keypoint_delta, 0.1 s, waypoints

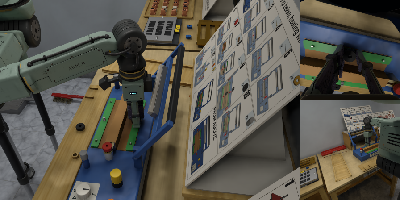R -59 573 609, 0 100 0, 6 0 -100, 25. Base. Camera 660, -2 64 77, 100 4 0

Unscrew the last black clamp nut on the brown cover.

R500499500502500475498500525 B500501500
